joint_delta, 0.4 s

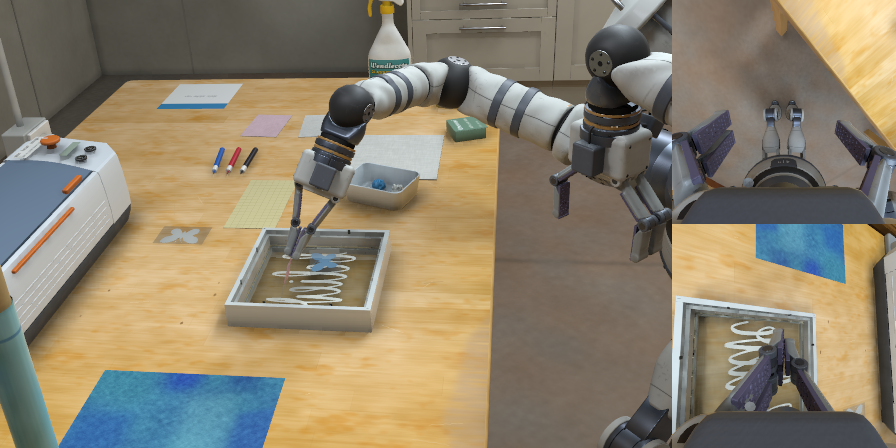R joints 166 70 57 93 -84 -64 -29, 553 -406 105, 58 6 -81, 64 -65 41, 0. L joints 158 11 101 85 126 108 -96, 344 -1 218, 0 0 -100, 0 -100 0, 120. Torso joints 288. Camera 1111 598 773, -47 -74 -48, -82 57 -8

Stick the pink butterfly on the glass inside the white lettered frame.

R471505520501508495503500
